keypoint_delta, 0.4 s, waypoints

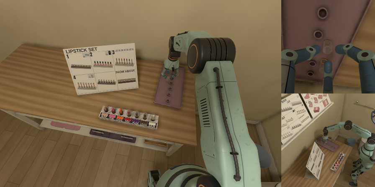R 194 675 609, 0 100 0, -86 0 51, 33, tips 0 -25 146, 21 12 146, -21 12 146. Base. Head -3 56. Camera 746, 0 83 56, 100 0 0

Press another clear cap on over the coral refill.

R501524500504500499496500503t500500500i501500500m499501500 B500500500
